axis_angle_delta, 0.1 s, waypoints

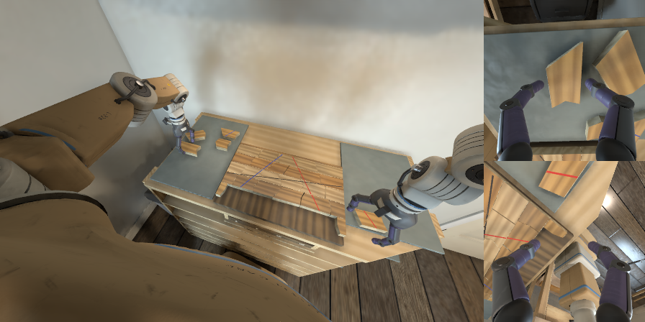R 376 -215 127, 0 1 -100, -71 -71 0, 79, tips 0 -48 146, 0 47 147. L 468 510 40, 0 0 -100, 99 11 0, 68, tips 0 43 146, 0 -42 147. Base. Camera 87 35 604, 57 27 -78, 43 -90 0

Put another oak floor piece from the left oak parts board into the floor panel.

right position: 0.0 0.0 0.0; rotation: -0.12 -0.32 0.94 0.3; thumb: 0.0 0.0 0.0; index: 0.0 0.0 0.0
left position: 0.0 0.0 -1.1; rotation: 0.19 -0.08 -0.98 0.4; gripper: 6.8; thumb: 0.0 0.0 0.0; index: 0.0 0.0 0.0
base: 0.0 0.0 -0.1
